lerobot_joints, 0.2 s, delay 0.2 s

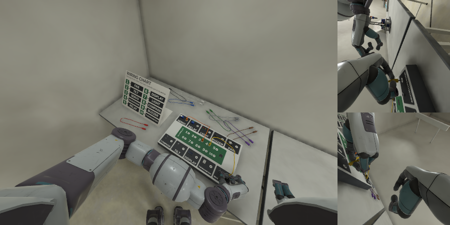R joints 40 91 -128 130 -87 -103 115, 191 -482 137, 71 -42 -56, 68 23 69, 5, tips 24 40 133, 26 77 136, 9 54 93. L joints 58 6 -115 120 -22 -67 15, 256 -319 74, 75 -25 -61, 26 96 -8, 0, tips 25 -45 133, 27 -71 135, 9 -56 78. Torso joints 546. Base. Head 0 51. Camera 134 0 739, 63 0 -78, 0 -100 0
{"right_j1.pos": 39.8, "right_j2.pos": 90.6, "right_j3.pos": -128.0, "right_j4.pos": 130.4, "right_j5.pos": -86.9, "right_j6.pos": -103.4, "right_j7.pos": 115.3, "right_grip.pos": 4, "right_thumb_x.pos": 23.7, "right_thumb_y.pos": 40.1, "right_thumb_z.pos": 133.2, "right_index_x.pos": 26.5, "right_index_y.pos": 77.3, "right_index_z.pos": 135.6, "right_middle_x.pos": 8.9, "right_middle_y.pos": 53.8, "right_middle_z.pos": 93.0, "left_j1.pos": 58.5, "left_j2.pos": 5.7, "left_j3.pos": -115.0, "left_j4.pos": 119.7, "left_j5.pos": -21.6, "left_j6.pos": -66.5, "left_j7.pos": 15.0, "left_grip.pos": 0, "left_thumb_x.pos": 24.8, "left_thumb_y.pos": -45.2, "left_thumb_z.pos": 133.2, "left_index_x.pos": 27.0, "left_index_y.pos": -71.2, "left_index_z.pos": 135.2, "left_middle_x.pos": 8.5, "left_middle_y.pos": -55.9, "left_middle_z.pos": 78.4, "t1.pos": 545.8, "forward.pos": 0.0, "left.pos": 0.0, "turn_left.pos": 0.0, "pan.pos": 0.0, "tilt.pos": 50.9}

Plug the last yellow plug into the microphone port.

{"right_j1.pos": 39.7, "right_j2.pos": 90.6, "right_j3.pos": -128.0, "right_j4.pos": 130.3, "right_j5.pos": -86.8, "right_j6.pos": -103.4, "right_j7.pos": 115.3, "right_grip.pos": 4, "right_thumb_x.pos": 23.7, "right_thumb_y.pos": 40.1, "right_thumb_z.pos": 133.2, "right_index_x.pos": 26.5, "right_index_y.pos": 77.2, "right_index_z.pos": 135.6, "right_middle_x.pos": 8.9, "right_middle_y.pos": 53.9, "right_middle_z.pos": 92.3, "left_j1.pos": 58.1, "left_j2.pos": 5.9, "left_j3.pos": -115.2, "left_j4.pos": 119.1, "left_j5.pos": -22.2, "left_j6.pos": -65.8, "left_j7.pos": 15.3, "left_grip.pos": 0, "left_thumb_x.pos": 25.8, "left_thumb_y.pos": -50.3, "left_thumb_z.pos": 131.1, "left_index_x.pos": 27.5, "left_index_y.pos": -66.8, "left_index_z.pos": 133.0, "left_middle_x.pos": 8.5, "left_middle_y.pos": -56.1, "left_middle_z.pos": 79.1, "t1.pos": 546.0, "forward.pos": 0.1, "left.pos": 0.2, "turn_left.pos": 0.0, "pan.pos": -0.1, "tilt.pos": 50.7}
